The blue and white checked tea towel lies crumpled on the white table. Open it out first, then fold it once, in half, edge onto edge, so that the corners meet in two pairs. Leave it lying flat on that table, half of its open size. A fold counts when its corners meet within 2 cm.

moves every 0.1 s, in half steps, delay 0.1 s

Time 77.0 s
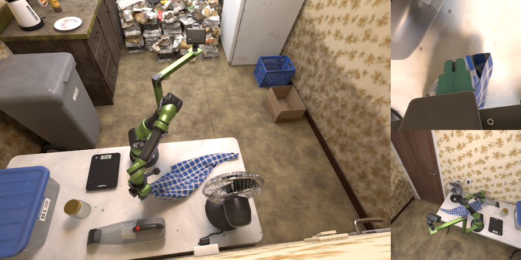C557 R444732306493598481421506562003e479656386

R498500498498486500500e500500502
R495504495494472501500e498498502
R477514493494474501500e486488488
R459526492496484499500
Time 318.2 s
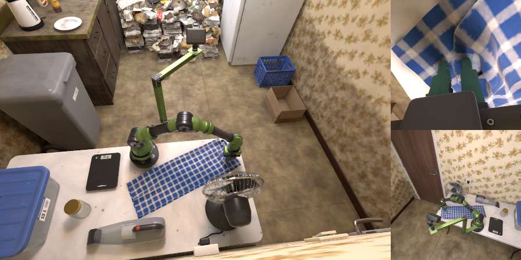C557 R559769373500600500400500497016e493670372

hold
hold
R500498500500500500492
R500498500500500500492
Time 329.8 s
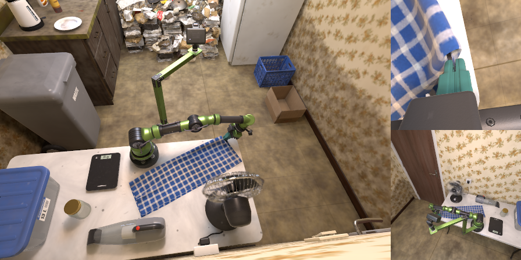C557 R555763406454588497493500600002e505705394

R499486494500504498500
R498472488499508494500
R498466486499510490500
R498470488501510490500
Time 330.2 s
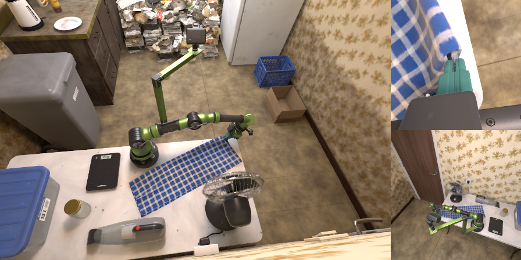C557 R555759404456590499497500600002e504699394

R499482492501506494500
hold
hold
hold
R500498500
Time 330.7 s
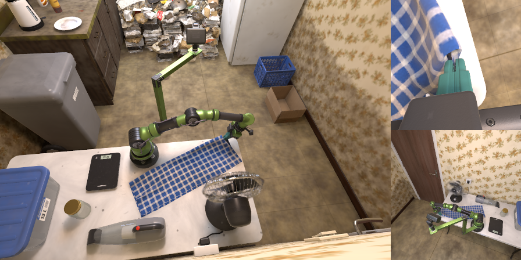C557 R554756403459591500500500600002e502690394

R500500502
R501512508500498502500
R502524516499496504500
R503530521499496506500
R503530521499496504500
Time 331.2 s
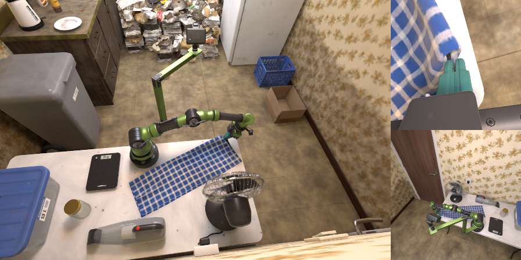C557 R555758404458591499499500600002e503694394

R504532519
R504530517502498500520
R502520516
R502502514500500498522
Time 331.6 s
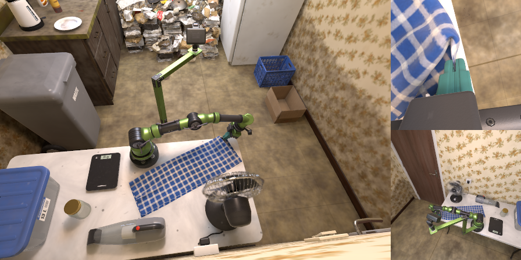C557 R555765408456590499497500600002e504703396

R509470509500496488500
R512446502501492478531
R513442494504488472500
R512452487504484470512
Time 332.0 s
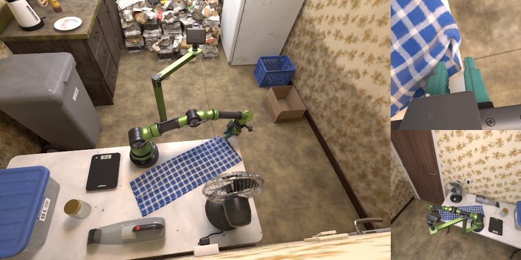C557 R557760410464593498493500600031e502694398

R511462481504480472500
R509466479504480474512
R510468473503478476500
R511468467505478478518
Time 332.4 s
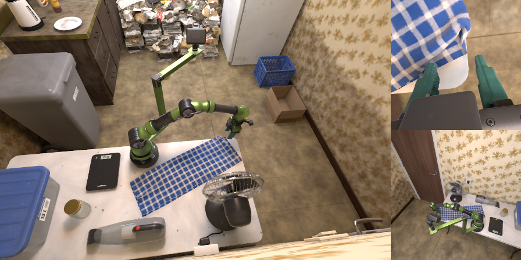C557 R559750406486599497478499598055e492672396

R514468457504478482500
R516466454504476488521e489474464
R517464450503476492500
R517466450503478494500
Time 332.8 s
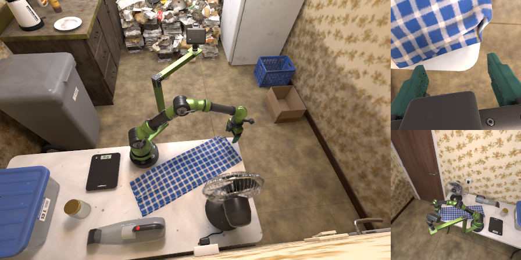C557 R562744399497600499463500593087e489667391

R511478467501486496500
R504494488500494498500
hold
hold
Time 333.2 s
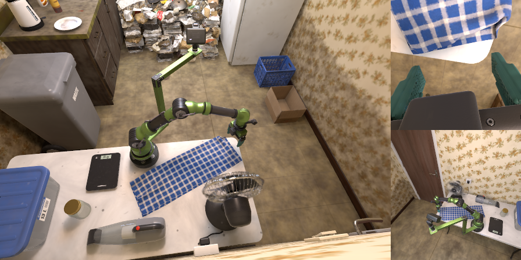C557 R564740392500600500453500588090e488665386

R524508473
R548516444
R558522427
R553522435
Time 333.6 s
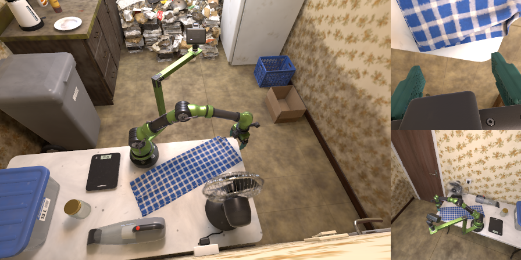C557 R569741386500600500453500588090e492670384

R534514458
hold
hold
R500500500
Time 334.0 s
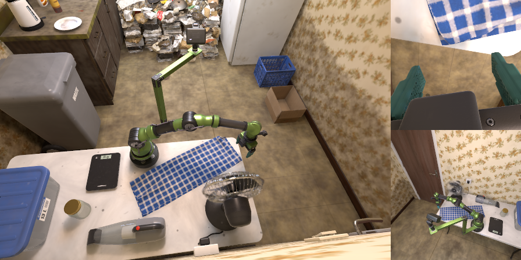C557 R576744377500600500453500588090e499680380

R500502500500500500483
R498512500500496500500
R496522501498492500465
R494526501498490498500
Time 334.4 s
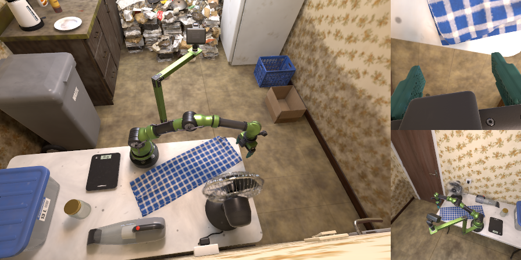C557 R576746377500600500452500588089e499679380

R494528501498492498460
R494528497498492500470
R494526499498490500467
R496526499498490498500
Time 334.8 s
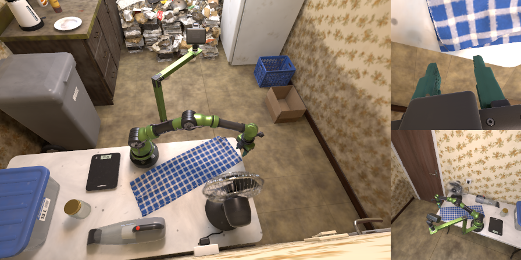C557 R575752377501600499446502584031e498678380

R496526499498492498482
R496524499498492500500
R496524499500492500494
R496530499500494500500
